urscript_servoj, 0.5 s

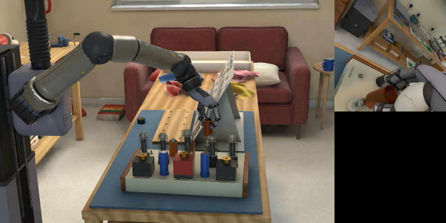R joints 132 10 45 85 -80 -65 93, 581 -32 164, -2 0 -100, 87 -49 -2, 22, tips 12 22 104, 20 56 105, 5 56 105, -8 36 47. Torso joints 729. Base. Camera 668 -1572 718, -13 94 -31, 99 13 -3
servoj([2.3054, 0.1706, 0.7865, 1.4785, -1.4017, -1.1337, 1.6214])
rq_move(186)
set_thumb([0.012, 0.022, 0.104])
set_index([0.020, 0.056, 0.105])
set_middle([0.005, 0.056, 0.105])
set_ring([-0.008, 0.036, 0.047])
set_torso([0.729])
set_base([0.000, 0.000, 0.0000])

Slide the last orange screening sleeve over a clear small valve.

servoj([2.2650, 0.1466, 0.7365, 1.5196, -1.4580, -1.0639, 1.7183])
rq_move(234)
set_thumb([0.013, 0.034, 0.101])
set_index([0.019, 0.049, 0.103])
set_middle([0.005, 0.049, 0.103])
set_ring([-0.008, 0.035, 0.047])
set_base([0.000, 0.000, 0.0001])
